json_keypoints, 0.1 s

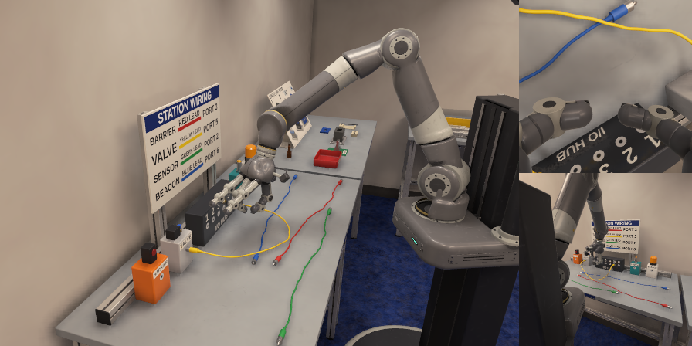R 619 -76 107, 30 23 -93, 70 60 38, 23, tips 0 -24 158, 30 124 157, 0 22 160, -30 125 157. Base. Camera 694 1021 699, -9 -92 -39, -100 10 1
{"arm": {"points": [582.5, -103.1, 218.3, 603.5, -88.5, 99.1, 633.6, -62.7, 115.2], "thumb": [0.0, -24.3, 158.2], "index": [30.3, 124.1, 157.3], "middle": [0.0, 21.8, 159.9], "ring": [-30.3, 124.9, 156.9]}, "base": [0.0, 0.0, 0.000]}

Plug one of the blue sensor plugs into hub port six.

{"arm": {"points": [590.9, -95.2, 217.9, 604.7, -80.1, 97.7, 626.8, -46.2, 112.1], "thumb": [0.0, -24.4, 158.3], "index": [30.3, 124.4, 157.0], "middle": [0.0, 22.1, 160.1], "ring": [-30.3, 124.3, 156.6]}}
